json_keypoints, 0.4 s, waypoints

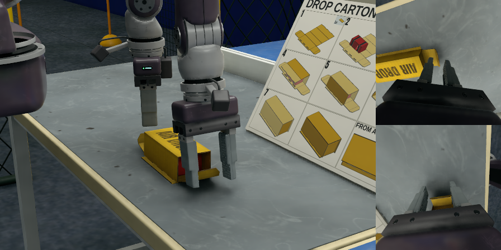R 380 -161 32, 0 -13 -99, -100 4 0, 55. L 390 89 62, 0 1 -100, 40 92 1, 27. Base. Camera -74 -965 416, 44 84 -31, 88 -47 -3
{"right": {"points": [380.8, -145.2, 150.8, 417.8, -162.6, 31.9, 342.6, -159.4, 31.8]}, "left": {"points": [389.6, 87.3, 182.1, 399.0, 110.6, 62.4, 380.0, 67.5, 61.8]}, "base": [0.0, 0.0, 0.000]}

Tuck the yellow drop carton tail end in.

{"right": {"points": [379.7, -155.9, 155.8, 409.9, -165.9, 36.2, 349.7, -163.4, 36.0]}, "left": {"points": [390.3, 96.2, 183.6, 403.8, 114.2, 63.7, 375.8, 79.5, 63.6]}}
